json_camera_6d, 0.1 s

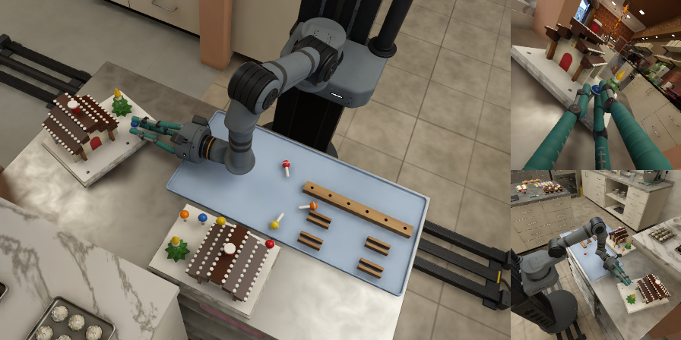R -318 -121 1157, -93 -30 21, 7 -72 -69, 22. Base. Camera 1008, 8 -52 -85
{"arm": {"position": [-0.318, -0.121, 1.157], "rotation": [-0.355, 0.632, -0.689, 0.073, -0.716, -0.695], "gripper": 0.022}, "base": [0.000, 0.000, 0.000]}

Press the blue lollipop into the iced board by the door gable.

{"arm": {"position": [-0.318, -0.122, 1.156], "rotation": [-0.355, 0.632, -0.689, 0.073, -0.716, -0.695], "gripper": 0.013}, "base": [0.000, 0.000, 0.000]}
